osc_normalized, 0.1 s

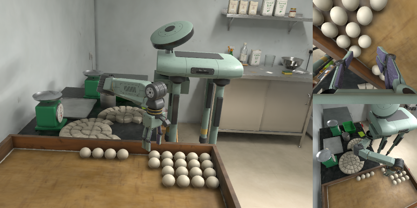R 213 484 125, 0 -1 -100, 71 71 0, 64. Base. Camera 216 1521 717, -1 -93 -36, -100 -1 6

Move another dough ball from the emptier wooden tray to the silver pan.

[-0.013, 0.012, -0.023, 0.000, 0.000, 0.000, -0.06, 0.000, 0.000, 0.000]
